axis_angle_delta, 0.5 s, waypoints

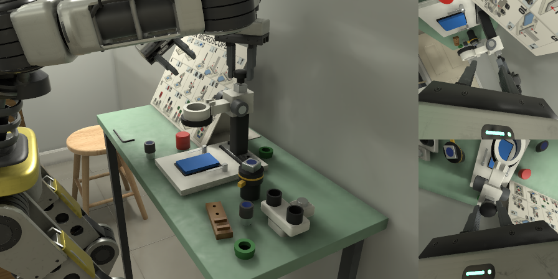R 485 -93 229, 1 0 -100, -63 78 0, 34. L 394 47 231, 35 -84 -41, 82 7 57, 50. Base. Camera 78 -847 484, 36 82 -44, 92 -40 -1

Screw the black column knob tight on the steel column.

right position: -0.1 0.1 0.0; rotation: 0.00 0.00 -1.00 40.8; gripper: 0.0
left position: 0.0 0.0 0.0
base: 0.0 0.0 0.0
